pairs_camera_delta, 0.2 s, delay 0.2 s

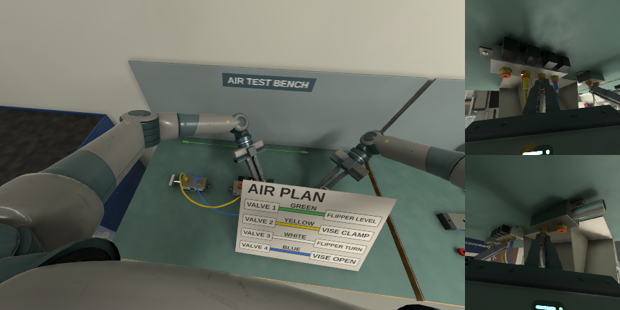R 348 138 710, -67 71 22, 55 67 -50, 11. L 115 115 728, 37 92 12, 87 -39 29, 11. Base. Camera 725, 0 -59 -80

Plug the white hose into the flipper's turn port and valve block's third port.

R: position x=+0 y=-1 z=-1 rotation rx=+0.1 ry=+0.1 rz=+0.0 grip=+11 | L: position x=-1 y=-2 z=-1 rotation rx=-0.1 ry=-0.1 rz=+0.0 grip=+11 | base forward=+0 left=+0 turn_left=+0.0
